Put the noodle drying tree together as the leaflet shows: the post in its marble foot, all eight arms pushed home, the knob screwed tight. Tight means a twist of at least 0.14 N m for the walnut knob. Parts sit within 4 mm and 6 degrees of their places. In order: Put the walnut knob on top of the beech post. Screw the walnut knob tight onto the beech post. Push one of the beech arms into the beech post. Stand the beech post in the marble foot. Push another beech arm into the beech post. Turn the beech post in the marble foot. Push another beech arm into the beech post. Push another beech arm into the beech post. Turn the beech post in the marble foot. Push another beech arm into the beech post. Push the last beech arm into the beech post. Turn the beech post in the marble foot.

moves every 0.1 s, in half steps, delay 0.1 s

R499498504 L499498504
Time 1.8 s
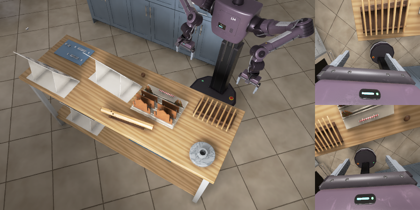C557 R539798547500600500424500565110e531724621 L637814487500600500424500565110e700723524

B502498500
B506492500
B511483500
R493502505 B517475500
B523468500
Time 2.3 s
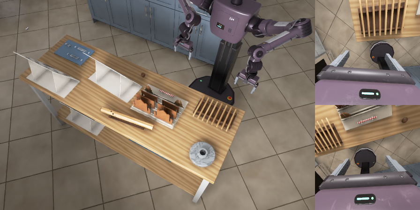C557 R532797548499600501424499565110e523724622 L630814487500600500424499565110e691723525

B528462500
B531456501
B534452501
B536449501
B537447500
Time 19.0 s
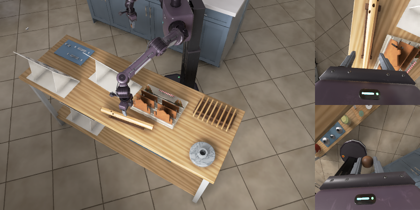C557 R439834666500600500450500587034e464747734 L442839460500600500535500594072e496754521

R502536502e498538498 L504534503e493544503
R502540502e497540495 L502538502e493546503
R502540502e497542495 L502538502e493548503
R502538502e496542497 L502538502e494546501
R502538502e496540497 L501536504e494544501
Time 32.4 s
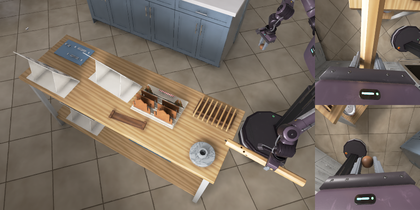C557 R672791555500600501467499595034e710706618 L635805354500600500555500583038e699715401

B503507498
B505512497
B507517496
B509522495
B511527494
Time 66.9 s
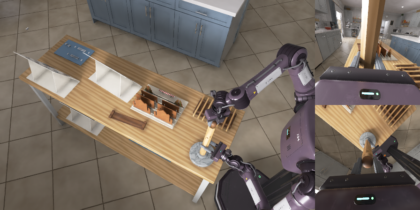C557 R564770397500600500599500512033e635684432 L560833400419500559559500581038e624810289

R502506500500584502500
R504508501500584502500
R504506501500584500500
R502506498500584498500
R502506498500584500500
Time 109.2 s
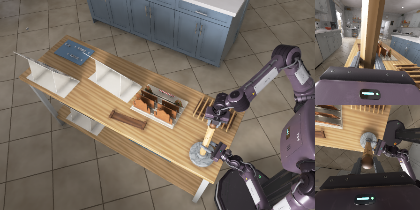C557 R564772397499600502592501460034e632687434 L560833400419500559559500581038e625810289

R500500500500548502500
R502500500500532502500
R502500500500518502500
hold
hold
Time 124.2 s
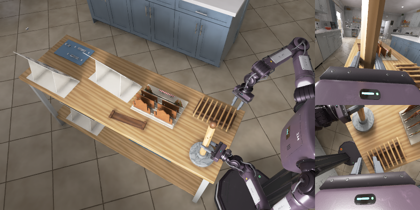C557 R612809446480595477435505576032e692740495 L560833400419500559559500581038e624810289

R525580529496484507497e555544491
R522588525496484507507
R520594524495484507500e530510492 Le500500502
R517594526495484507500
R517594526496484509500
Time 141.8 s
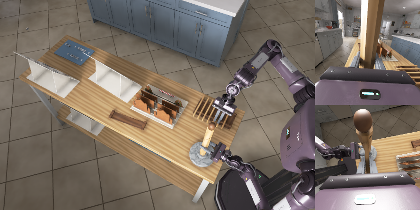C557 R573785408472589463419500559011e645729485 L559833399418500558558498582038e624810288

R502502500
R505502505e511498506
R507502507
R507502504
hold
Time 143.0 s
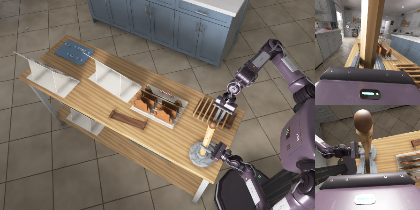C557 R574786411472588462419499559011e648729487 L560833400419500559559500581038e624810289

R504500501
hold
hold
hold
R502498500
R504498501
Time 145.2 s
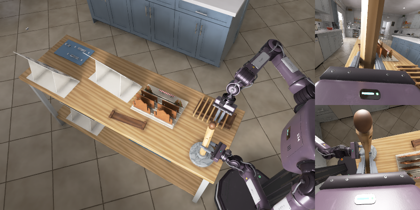C557 R574786410472589463419500559011e646729486 L559833399418499557557499582038e625810290

hold
L519518518
R496502491 L520518520
R494500489 L524518523
L526518525
R494500489
hold
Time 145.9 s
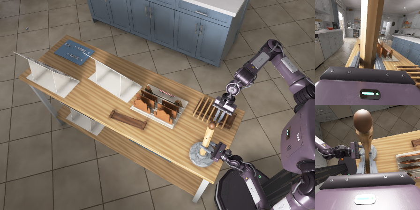C557 R573786409473589463419500559011e646729486 L559833399418499557557499582038e625810290

L527518528
hold
L525518527
R497500493 L522518523
R499500496 L518518520
R500500498 L515518515
R502500500 L512516513
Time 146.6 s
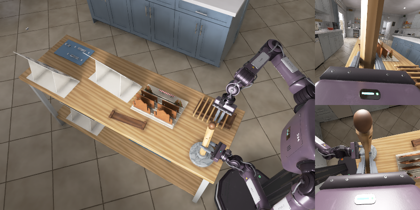C557 R573786409473589463419500559011e646729486 L559833399418499557557499582038e625810290

R504500503 L509512508
R506500501 L507508504
hold
hold
R503498496
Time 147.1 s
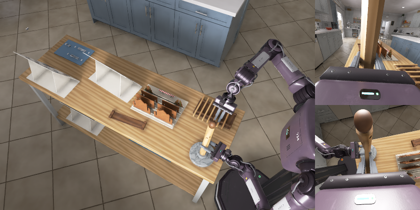C557 R574786411472588462419500559011e648730487 L560833400419499558558500581038e625810289

hold
hold
R502500500
R504500503
hold
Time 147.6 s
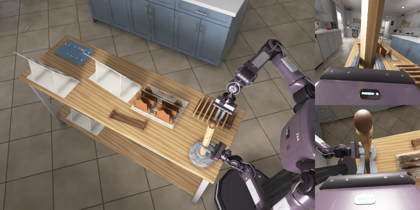C557 R574786411472588462419500559011e648730487 L560833400419499559559500581038e625810289

L504506499
hold
R502500498
hold
R504500501
R505500503
R506498501
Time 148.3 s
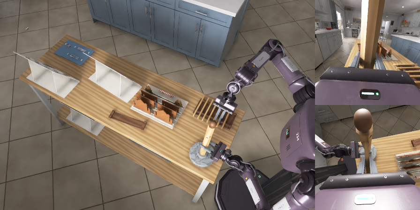C557 R575786412472588462419500559011e649730488 L560833400419500559559500581038e625810289

hold
hold
hold
R500500492
R496500489 L504508499
R493500486 L506510501
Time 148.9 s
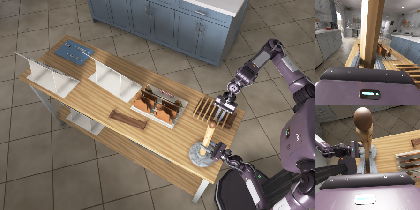C557 R575786411472588462419500559011e648730487 L560833400419499559559500581038e625810289

R493500486 L509514506
R493500486 L514516513
R493500484 L518518520
R491500484 L525520527
R489500482 L528520534
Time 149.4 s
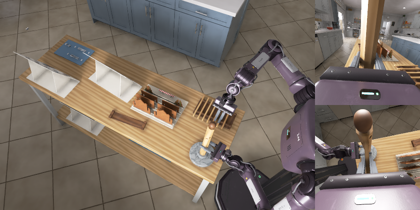C557 R574786409473589463420500560011e645729486 L559833399418499557557499582038e625810290

R489500482 L529520536
hold
hold
hold
R498498491 L527520530
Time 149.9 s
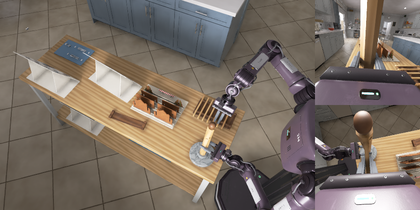C557 R573786408473589464420500560011e644729485 L559833399417498556556499583038e625811291

R499498496 L524520525
R502498500 L520518520
R504498503 L516516513
R505498503 L513514509
R505496503e509496504 L509510504
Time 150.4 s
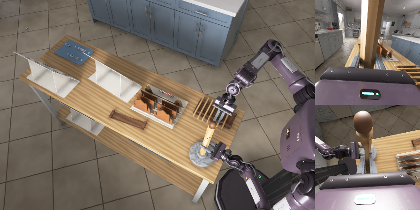C557 R574786410473589463420500559011e647730487 L560833400418499558558500582038e625810290

R504496501 L508508502
hold
L506508499
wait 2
R502500498
R502502498
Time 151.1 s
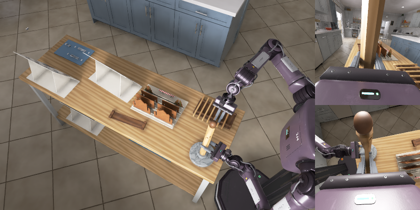C557 R574786410473589463419500559011e647729487 L560833400419499559559500581038e625810289

hold
hold
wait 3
R502500500
R504500501
hold
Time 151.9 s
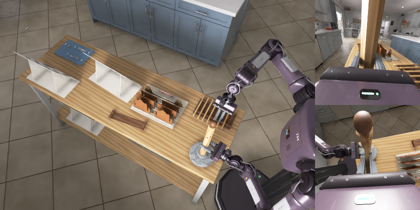C557 R574786410472588462419500559011e648729487 L560833400419499559559500581038e625810289

hold
hold
R502500500
R504500501
hold
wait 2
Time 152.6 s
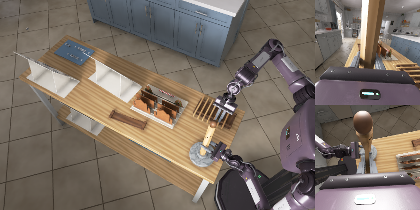C557 R575786411472588462419500559011e649730487 L560833400419499559559501581038e625810289

R503498496
R501498494
R499498494
R499498494
R499498494 L504508499
hold
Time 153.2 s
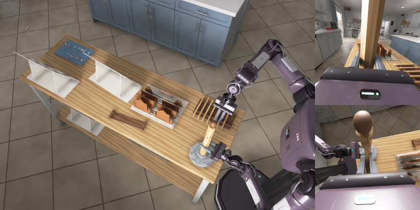C557 R574786410472588462419500559011e647729487 L560833400419499559559500581038e625810289

hold
hold
R500500498500498500515
R501500496500498500506
hold
hold
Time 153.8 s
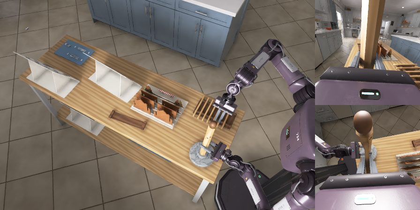C557 R574786410473589462419500559025e647729487 L560833400419499559559500581038e625810289

hold
R502498500
hold
R502498498
hold
hold
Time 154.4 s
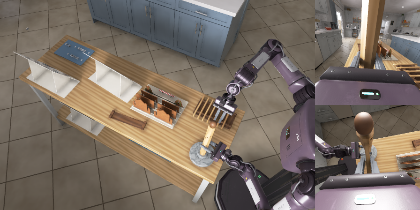C557 R574786410473588462419500558017e647729487 L560833400419499559559500581038e625810289

R502500498500500500483
hold
hold
R500498498
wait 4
R504498501
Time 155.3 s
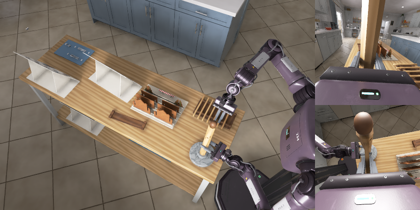C557 R574786410473589462419500559011e647729487 L560833400419499559559500581038e625810289

R504500503
hold
hold
hold
R504498501
R504498503
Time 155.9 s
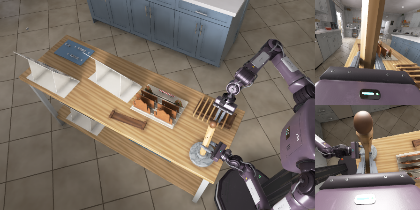C557 R574786410473588462419500558011e648729487 L560833400419499559559500581038e625810289

hold
hold
hold
R499500496
R498500491
R496500489
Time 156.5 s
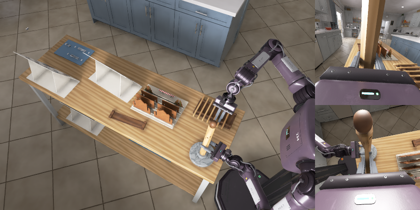C557 R574786410473588462419500558011e647729487 L560833400419500559559500581038e625810289

R496500489
hold
hold
hold
R502500498
hold
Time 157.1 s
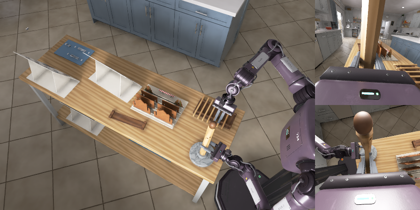C557 R574786409473588462419500559011e646729486 L560833400419500559559499581038e625810289

R502500498
hold
hold
R502500498500500500516
hold
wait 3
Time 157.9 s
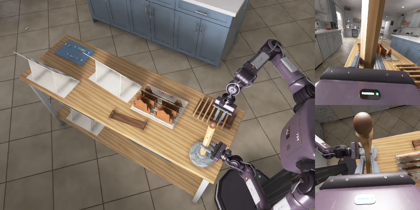C557 R574786410473588462419500559027e647729487 L560833400419499559559500581038e625810289

hold
hold
hold
R505476503
R510454510
R526452532
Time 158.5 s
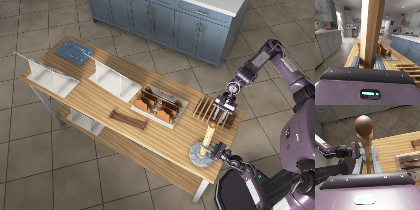C557 R575781411473588462419500559027e648728487 L560833400419500559559500581038e625810289

R540462553
R551480571500498500500 L504506499
R553494580500496500500e584514529
R555500584500496500500 L504504499
R555500582 L504502499
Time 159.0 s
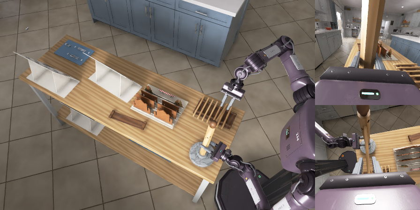C557 R588777431473588461418500557027e669731494 L560833400419500559559500581038e625810289

R555502584500498500500
R555508584500496500500
R549532571 L504500499498508498500
R542560553502498498500 L504500499498516498500e478480477
R532580533502496498500 L506500501498522498500
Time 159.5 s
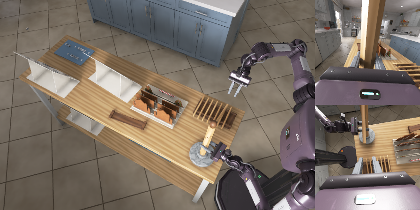C557 R602784452474588460417500555027e690740495 L560833400422501562562500578038e623809287

R525590519 L506500501498528500500
R520596514502498500500 L506500501500532500500
R518598514 L508500502500534500500
R517596516500498500500 L508500502500536502500
R517594516 L508498500500536502500
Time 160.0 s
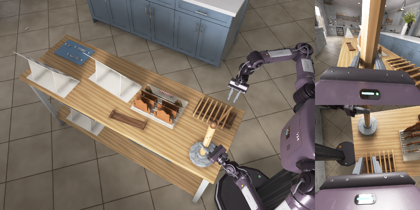C557 R607811457475588460415500552027e698744494 L561833401439501579579500561039e617802279

R517596516502498500500 L508498500500536500500
R519598518 L506498499500536500500
R523596517500498502500 L506498499500536502500
R526596515500498502500 L508498500500534502500e464470495
R523596517 L506498499498532500500
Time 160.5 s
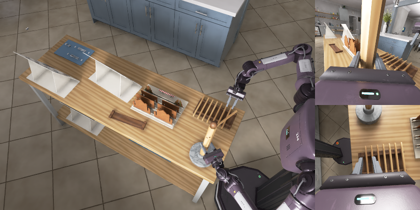C557 R612839462476588459414500551027e697745494 L563834401465501594594500535040e609794274

R519594516502498500500 L507498497500530500500
R515594509 L505498497500524500500
R507594495500498500500e441514509 L505498497500520500500
R496584481 L503496496500514502500
R485568473
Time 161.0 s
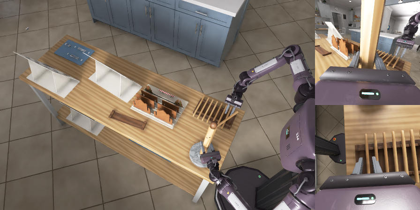C557 R614865463477588459413500549027e684749496 L564834402483502599599500517041e605790275

R490554469
R492536478
R496516489
R499502496
R501498496
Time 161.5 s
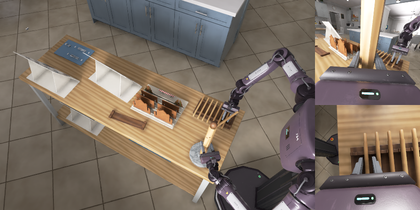C557 R612874459477588459413500549027e677754495 L564834402484502599599500516040e605790275

hold
L501498496502500500516
R505502497
R507506497
L501498496
hold
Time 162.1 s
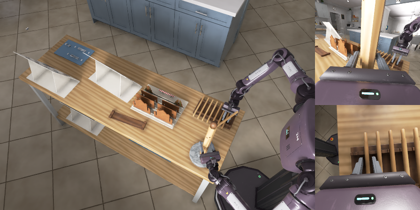C557 R613875459477588459413500549027e676754495 L564833401484501599599500516056e605790275

hold
R502498498500500500473
hold
hold
hold
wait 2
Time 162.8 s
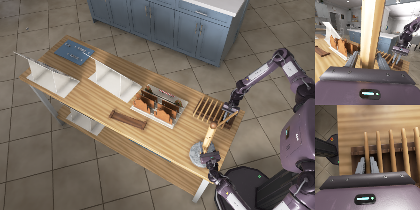C557 R613875459477588459413500549011e676754495 L564834401484501599599500516056e605790275

hold
hold
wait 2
R501494496 L500500498500492500500
R501490496 L498504498500482500500
R503486496 L498506498502474500500
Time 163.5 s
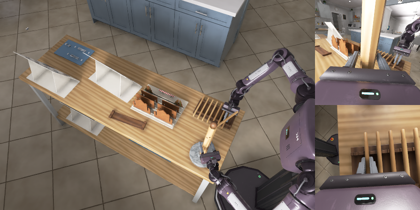C557 R613874458477588459413500549011e677754495 L563834402478501597597500522056e607791275

R505482497 L496506499502468500500
R502480498 L496506499502464500500
R500482498 L495508497500462502500
R500482498 L495508495500462500500
R500480498 L495508493502464500500
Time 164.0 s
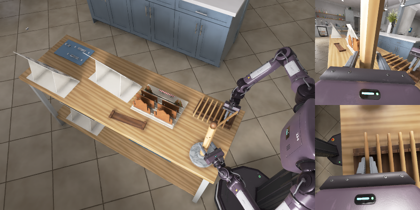C557 R613870458477588459413500549011e680752495 L562836402447500585585500553056e615800278

R503480496 L497508493500464500500
R503480496 L495508493500464500500e529536540
R500480498 L496508491500464500500
R500482498 L498508491500464500500
R501482496 L498506491500462500500
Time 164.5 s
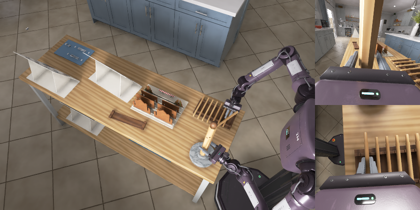C557 R613865458477588459413500549011e683750496 L560839400421500562562500579056e625810289

R501480496 L498504491500462500500
R500480498 L500500492502464500500
R502480498 L500498492502464500500
R503482496 L500498492500466500500
R502484498 L500498492500470500500
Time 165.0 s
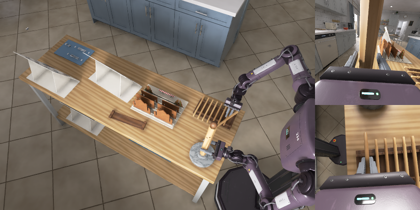C557 R613860458477588459413500549011e686749495 L560840398405500532532500595056e636817307

R500488498 L501498494500478500500
R498492498 L501498494500484500500
R501494496 L501500494500490500500
hold
hold
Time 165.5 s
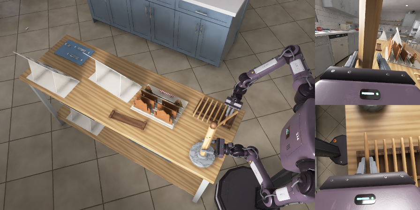C557 R613858458477588459413500549011e687748495 L560840398402500519519500598056e640818316

hold
L499498494500500500491
L498498491500498500460e512502502
L500498492500498500460
L503498496500500500460
R500498498 L501498496500500500462
